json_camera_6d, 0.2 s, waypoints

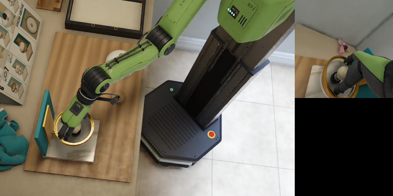R -251 94 1225, -22 36 91, -60 68 -42, 88, tips 17 2 127, 24 106 124, 6 105 125, -10 40 66. Base. Camera 1357, 15 -40 -90
{"arm": {"position": [-0.251, 0.094, 1.225], "rotation": [0.772, 0.632, -0.064, -0.596, 0.685, -0.420], "gripper": 0.088, "thumb": [0.017, 0.002, 0.127], "index": [0.024, 0.106, 0.124], "middle": [0.006, 0.105, 0.125], "ring": [-0.010, 0.040, 0.066]}, "base": [0.000, 0.000, 0.000]}

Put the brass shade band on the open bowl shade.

{"arm": {"position": [-0.250, 0.094, 1.226], "rotation": [0.779, 0.626, -0.041, -0.582, 0.697, -0.419], "gripper": 0.096, "thumb": [0.021, -0.041, 0.107], "index": [0.024, 0.120, 0.118], "middle": [0.004, 0.137, 0.113], "ring": [-0.010, 0.040, 0.067]}, "base": [0.000, 0.000, 0.000]}
